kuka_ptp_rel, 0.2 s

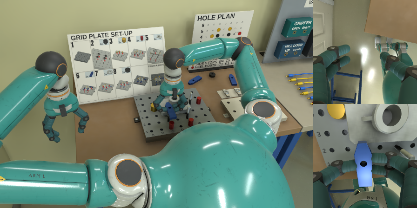R joints 119 60 -66 125 -73 95 19, 376 -89 85, 0 -1 -100, -26 -96 1, 20, tips 0 -21 129, 12 17 130, -12 17 130. L joints 136 104 -73 128 -56 105 -37, 339 299 187, 0 0 -100, -10 -99 0, 54, tips 0 36 145, 12 -34 146, -12 -35 146. Torso joints 379. Base. Camera -269 360 787, 65 -39 -65, -49 -87 3

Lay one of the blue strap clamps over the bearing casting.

R: PTP_REL {A1 -1.47, A2 -0.27, A3 -0.79, A4 0.77, A5 -1.91, A6 -0.93, A7 0.33}
R: GRIP(5.9)
L: GRIP(53.9)
